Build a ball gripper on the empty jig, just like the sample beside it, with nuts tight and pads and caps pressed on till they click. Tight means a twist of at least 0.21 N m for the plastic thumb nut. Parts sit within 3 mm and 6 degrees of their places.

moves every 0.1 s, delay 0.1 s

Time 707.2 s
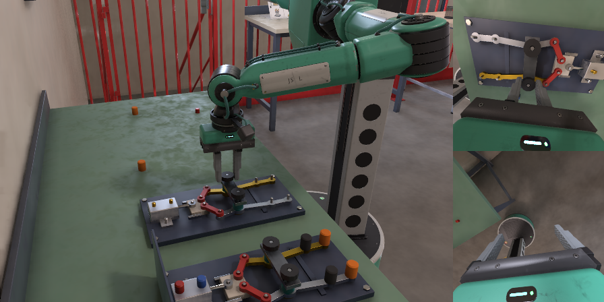C528 R477569674501600500503500600110e522550747 L499623441500600500401500488030e590548438

L501499501500558501500
L502499501500558499500
L502499501500546500500
L502499500500523500500
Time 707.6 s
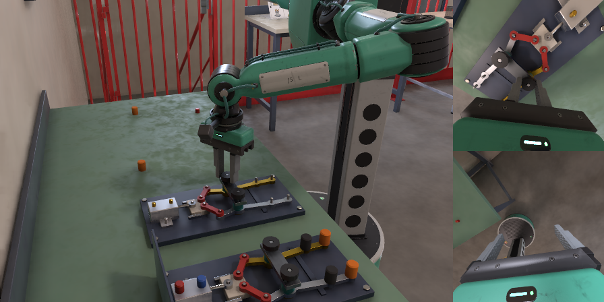C528 R477569674501600500503500600110e522550747 L499623441500600500425500566029e590548438

L502499500
hold
hold
L502499500500501500514
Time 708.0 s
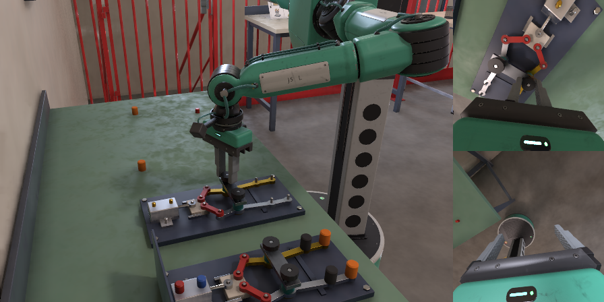C528 R477569674501600500503500600110e522550747 L499623441500600500433500574029e590548438

L502499500500500500508
hold
hold
L500493502
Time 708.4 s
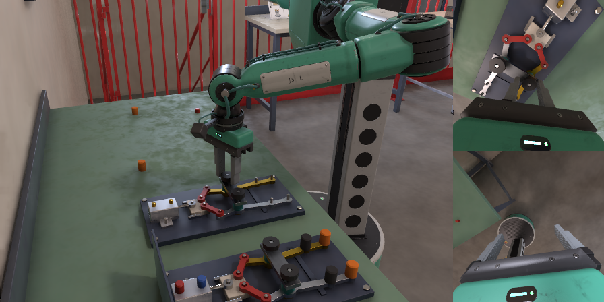C528 R477569674500600500503500600110e522550747 L499623440500600500433500574037e590548438

L501481504
L502478517500496500500e501501500
L503486538500491500500e500506499
L502501548499487500500
